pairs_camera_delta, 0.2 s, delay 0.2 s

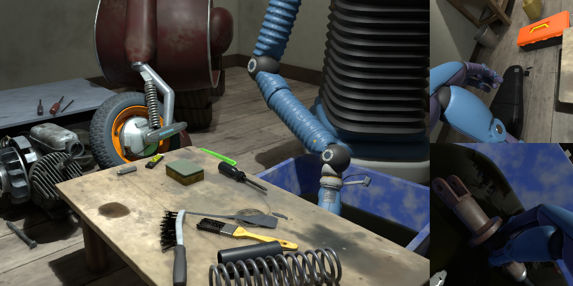R 330 280 1272, 1 93 37, -34 35 -87, 24, tips 15 23 147, 21 62 144, 6 62 144, -11 65 138. L 485 -190 773, 1 93 38, 10 -38 92, 116, tips 15 27 139, 23 -111 142, 6 -111 142, -11 -112 137. Camera 770, -1 -93 -38

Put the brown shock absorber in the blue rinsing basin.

R: position x=+1 y=+0 z=+0 rotation rx=-0.2 ry=+0.1 rz=+0.0 grip=-15 thumb thumb_x=+3 thumb_y=+34 thumb_z=-5 index index_x=-2 index_y=-27 index_z=-12 middle middle_x=-1 middle_y=-17 middle_z=-8 ring ring_x=+0 ring_y=-7 ring_z=-3 | L: position x=+0 y=+0 z=+0 rotation rx=-0.1 ry=+0.0 rz=+0.1
